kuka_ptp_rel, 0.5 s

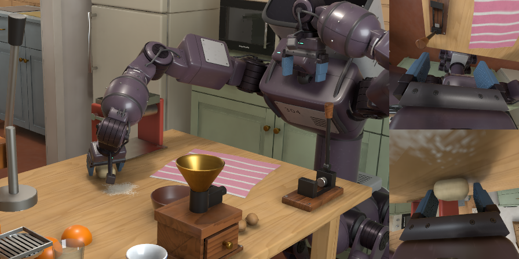R joints 148 54 -126 65 -76 96 -32, 856 -317 25, -30 -54 -79, 90 -44 -4, 75. L joints 159 76 -61 126 131 -107 94, 531 135 332, 0 0 -100, 0 -100 0, 94. Torso joints 23. Camera 2010 1027 682, -72 -63 -29, -66 75 3

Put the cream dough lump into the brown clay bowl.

R: PTP_REL {A1 0.05, A2 0.01, A3 -0.03, A4 0.06, A5 0.02, A6 0.00, A7 0.05}
R: GRIP(38.0)
